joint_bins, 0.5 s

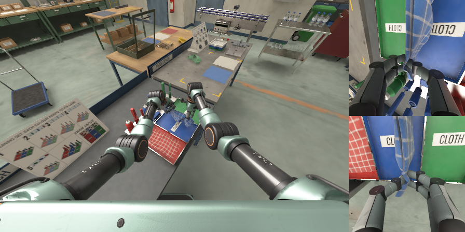R joints 51 -12 38 -5 -94 42, 622 -105 125, -10 3 -99, 84 -53 -10, 0, tips 0 -8 145, 12 8 145, -12 7 145. L joints 42 -14 48 5 -65 -27, 704 26 126, 38 -31 -87, -74 46 -49, 0, tips 0 7 144, 12 -8 145, -12 -7 145. Torso joints 860. Base. Head 0 52. Camera 131 0 774, 61 0 -79, 0 -100 0

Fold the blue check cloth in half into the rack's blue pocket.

132 128 119 128 130 131 0 128 128 128 128 128 128 128 128 128 130 128 123 129 132 126 0 128 128 128 128 128 128 128 128 128 128 128 128 128 128 128
